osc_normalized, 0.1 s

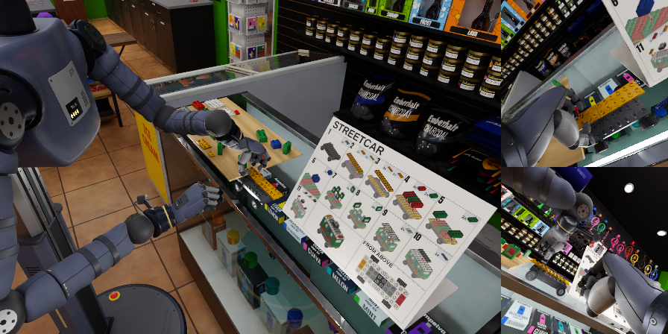R 451 -50 74, 78 37 -50, 45 22 87, 0, tips 21 44 80, 18 47 124, 6 43 74, -10 40 66, -22 39 60. L 543 107 49, 1 -2 -100, -85 -52 0, 15, tips 17 -26 107, 17 -68 108, 6 -43 74, -10 -41 66, -22 -39 59. Base. Camera 511 -748 674, 2 82 -58, 100 -3 0

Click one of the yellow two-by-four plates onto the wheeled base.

[0.000, 0.000, 0.000, 0.000, 0.000, 0.000, 1.00, 0.000, 0.000, 0.000, 0.000, 0.000, 0.000, 0.000, 0.000, 0.000, 0.000, 0.000, 0.000, 0.000, 0.000, 0.000, 0.002, -0.001, -0.010, 0.000, 0.000, 0.000, 0.74, 0.000, 0.000, 0.000, 0.004, 0.009, 0.000, 0.000, 0.000, 0.000, 0.000, 0.000, 0.000, 0.000, 0.000, 0.000, 0.000, 0.000, 0.000]
